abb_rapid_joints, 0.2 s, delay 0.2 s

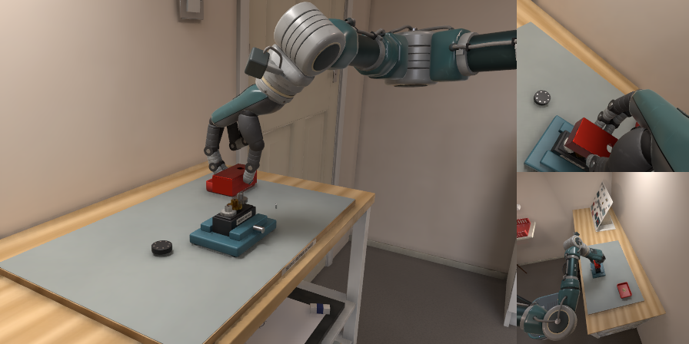R joints 81 26 -81 106 46 -90 79, 560 18 119, 0 0 -100, 100 -5 0, 28, tips 15 24 124, 24 68 125, 7 68 125, -10 42 56, -22 41 51. Torso joints 629. Base. Camera 240 559 318, 44 -85 -30, -88 -47 2
MoveAbsJ [80.7,26.4,-81.4,106.0,46.4,-89.9,79.1], vmax, fine, tool0;
g_MoveTo 28.3;
Set_thumb [14.7,24.4,124.4];
Set_index [24.0,67.5,125.2];
Set_middle [6.8,67.9,125.0];
Set_ring [-10.4,42.4,56.3];
Set_little [-21.8,41.5,51.4];
Set_torso [629.4];
Set_base [0.0,0.0,0.0];

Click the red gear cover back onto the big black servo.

MoveAbsJ [79.3,26.2,-82.2,105.6,44.9,-89.6,80.3], vmax, fine, tool0;
g_MoveTo 13.6;
Set_thumb [18.2,57.5,112.3];
Set_index [21.6,49.4,119.4];
Set_middle [5.2,50.6,118.2];
Set_ring [-10.1,42.3,56.3];
Set_little [-21.2,41.0,51.8];
